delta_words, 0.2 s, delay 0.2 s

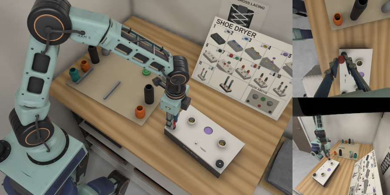R 68 820 490, 0 100 0, 50 0 86, 27. Base. Camera 1746, -3 81 59, 100 4 0

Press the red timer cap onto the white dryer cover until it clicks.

R right 74 down 2 near 49 tipright 1 close 11 B500500500
